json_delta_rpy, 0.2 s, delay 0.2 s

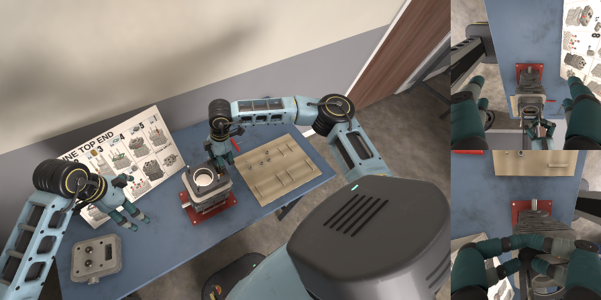R 474 -41 202, -8 3 -100, -100 -1 8, 0, tips 19 -4 108, 19 6 107, -19 15 109, -19 -14 108. L 415 257 304, 0 -31 -95, 100 1 -1, 112, tips 19 67 131, 19 -66 131, -19 -66 131, -19 66 131. Base. Camera 117 174 923, 45 -30 -84, -48 -88 6

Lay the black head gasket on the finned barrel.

{"right": {"position": {"x": 0.1, "y": -0.1, "z": -1.1}}}
